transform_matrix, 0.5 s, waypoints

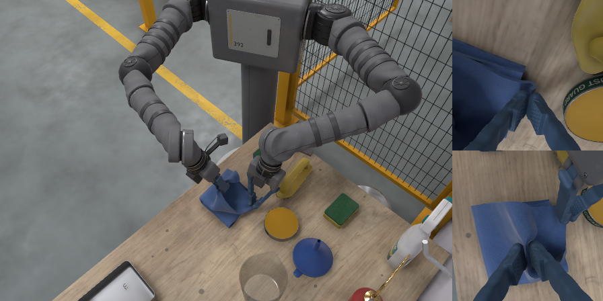R 584 50 98, -18 32 -93, 43 88 22, 3. L 578 150 35, 27 -16 -95, 29 95 -8, 0. Camera 1100 289 1086, -53 -22 -82, -33 94 -5
right matrix: -0.887 0.426 -0.179 0.584 0.357 0.878 0.318 0.050 0.293 0.218 -0.931 0.098; gripper: 0.003
left matrix: -0.919 0.291 0.267 0.578 0.255 0.954 -0.159 0.150 -0.301 -0.078 -0.951 0.035; gripper: 0.000

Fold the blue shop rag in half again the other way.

right matrix: -0.887 0.426 -0.180 0.579 0.357 0.878 0.318 0.039 0.293 0.217 -0.931 0.102; gripper: 0.000
left matrix: -0.907 0.257 0.334 0.564 0.243 0.966 -0.086 0.134 -0.345 0.003 -0.939 0.059
